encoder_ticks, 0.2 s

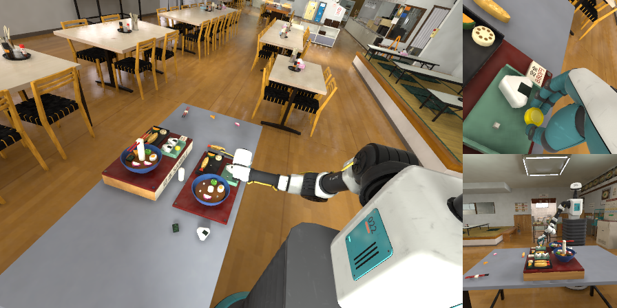R joints -2 34 80 -4 -81 95, 333 -569 819, 0 -1 -100, -7 -100 1, 20, tips 16 30 124, 24 66 125, 7 65 125, -10 43 56, -22 42 51. Torso joints 439. Base. Camera 312 240 1602, 7 -77 -64, -96 -23 17
2030,2431,2958,2004,1127,3131,20,16,30,124,24,66,125,7,65,125,-10,43,56,-22,42,51,439,0,0,2048

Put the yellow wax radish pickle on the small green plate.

2029,2431,2954,2004,1131,3132,5,17,46,120,22,57,123,6,57,122,-10,43,56,-21,41,51,439,0,0,2048
